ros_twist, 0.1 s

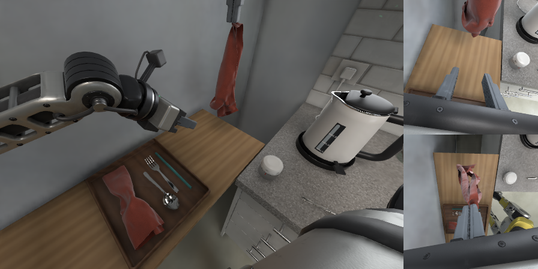R 475 -251 394, -2 3 -100, -78 -62 0, 2. L 408 -102 198, 28 -64 -71, -92 -40 0, 43. Base. Head -22 45. Camera 115 -31 442, 66 -27 -71, -37 -93 0

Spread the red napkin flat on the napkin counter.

right_twist: {linear: {x: 0.000, y: 0.000, z: 0.000}, angular: {x: 0.00, y: 0.00, z: 0.00}}
right_gripper: {position: 0.000}
left_twist: {linear: {x: 0.000, y: 0.000, z: 0.000}, angular: {x: 0.00, y: 0.00, z: 0.00}}
left_gripper: {position: 0.043}
cmd_vel: {linear: {x: 0.000, y: 0.000}, angular: {z: 0.00}}
head: {pan: 0.00, tilt: 0.00}
